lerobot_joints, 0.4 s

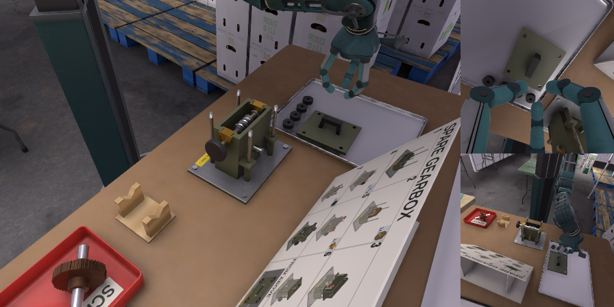R joints 44 43 56 40 -94 98, 510 -313 154, 0 0 -100, -73 -68 0, 30, tips 0 -24 152, 20 11 152, -20 12 152. Torso joints 730. Base. Camera 120 -893 571, 14 69 -70, 98 -19 1
{"j1.pos": 43.7, "j2.pos": 43.1, "j3.pos": 55.6, "j4.pos": 40.0, "j5.pos": -94.5, "j6.pos": 98.4, "grip.pos": 20, "thumb_x.pos": 0.0, "thumb_y.pos": -23.9, "thumb_z.pos": 152.5, "index_x.pos": 19.8, "index_y.pos": 11.4, "index_z.pos": 152.4, "middle_x.pos": -20.0, "middle_y.pos": 11.5, "middle_z.pos": 152.3, "t1.pos": 730.5, "forward.pos": 0.0, "left.pos": 0.0, "turn_left.pos": 0.0}

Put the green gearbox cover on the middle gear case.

{"j1.pos": 43.4, "j2.pos": 43.7, "j3.pos": 52.8, "j4.pos": 40.0, "j5.pos": -93.2, "j6.pos": 96.7, "grip.pos": 20, "thumb_x.pos": 0.0, "thumb_y.pos": -24.6, "thumb_z.pos": 152.6, "index_x.pos": 20.1, "index_y.pos": 11.7, "index_z.pos": 152.5, "middle_x.pos": -20.2, "middle_y.pos": 11.7, "middle_z.pos": 152.4, "t1.pos": 730.5, "forward.pos": 0.0, "left.pos": 0.0, "turn_left.pos": 0.0}
